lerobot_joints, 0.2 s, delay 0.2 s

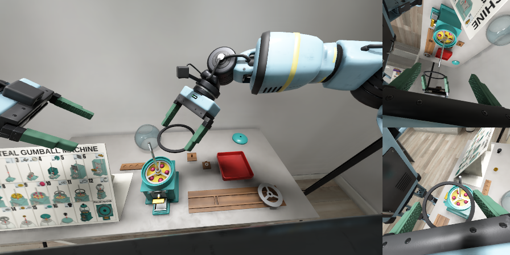R joints 124 28 -106 98 -26 61 -72, 368 13 327, -41 61 -68, 84 55 -1, 107. L joints 126 76 -91 121 130 -71 -34, 359 238 372, 11 -66 -74, 99 17 0, 100. Torso joints 502. Base. Camera 117 -7 574, 74 -6 -67, -8 -100 0
{"right_j1.pos": 124.5, "right_j2.pos": 27.9, "right_j3.pos": -106.1, "right_j4.pos": 98.3, "right_j5.pos": -25.7, "right_j6.pos": 61.5, "right_j7.pos": -71.7, "right_grip.pos": 97, "left_j1.pos": 126.1, "left_j2.pos": 76.4, "left_j3.pos": -90.9, "left_j4.pos": 120.7, "left_j5.pos": 130.4, "left_j6.pos": -71.3, "left_j7.pos": -34.1, "left_grip.pos": 91, "t1.pos": 502.5, "forward.pos": 0.0, "left.pos": 0.0, "turn_left.pos": 0.0}

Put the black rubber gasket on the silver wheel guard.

{"right_j1.pos": 125.3, "right_j2.pos": 20.9, "right_j3.pos": -106.6, "right_j4.pos": 95.1, "right_j5.pos": -24.8, "right_j6.pos": 55.8, "right_j7.pos": -68.2, "right_grip.pos": 93, "left_j1.pos": 126.3, "left_j2.pos": 76.5, "left_j3.pos": -90.7, "left_j4.pos": 120.8, "left_j5.pos": 130.5, "left_j6.pos": -71.4, "left_j7.pos": -33.9, "left_grip.pos": 91, "t1.pos": 501.3, "forward.pos": 0.0, "left.pos": 0.0, "turn_left.pos": 0.0}
